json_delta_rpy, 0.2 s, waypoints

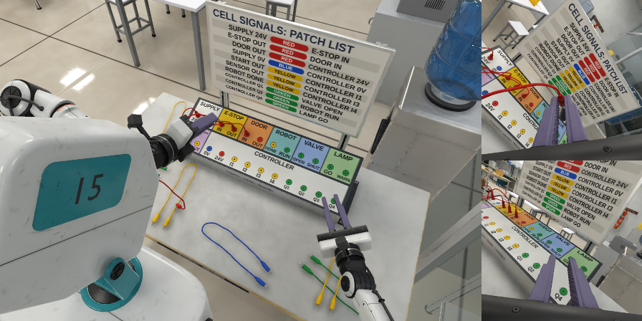R 571 -282 172, 85 49 -17, 52 -80 29, 23. L 508 76 391, 95 -7 -31, 24 -46 85, 11. Base. Camera 15 -272 981, 55 29 -79, 47 -88 0

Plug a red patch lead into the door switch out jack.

{"right": {"position": {"x": 0.2, "y": -0.4, "z": -0.1}, "rotation": {"roll": 0.1, "pitch": 0.0, "yaw": 0.0}}, "left": {"position": {"x": 48.8, "y": -9.5, "z": -40.4}, "rotation": {"roll": 13.4, "pitch": 2.2, "yaw": 0.1}, "grip": 0.00}, "base": {"forward": 0.2, "left": 0.0, "turn_left": 0.0}}
